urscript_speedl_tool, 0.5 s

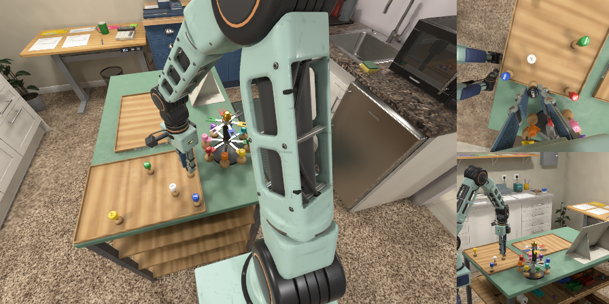R -140 565 416, 0 100 0, -73 0 68, 24. Base. Head -15 50. Camera 704, 0 77 64, 100 0 0

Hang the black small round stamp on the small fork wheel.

speedl(in_tool([-0.062, -0.007, -0.175, 0.00, 0.00, 0.00]), a=5)
rq_move(217)
set_base([0.000, 0.000, 0.000])
set_head([0.00, 0.00])
